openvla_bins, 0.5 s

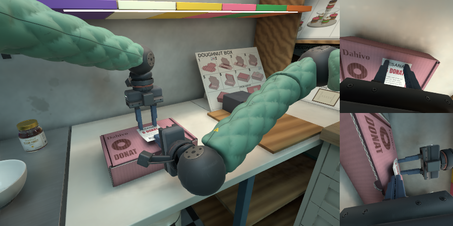R -32 74 513, -43 -15 89, -14 -96 -23, 0. L -75 37 599, 6 93 36, 89 -21 40, 38. Base. Camera 354, -4 -91 -40

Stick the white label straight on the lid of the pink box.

128 128 128 128 128 128 6 129 131 129 128 128 128 88 128 128 128
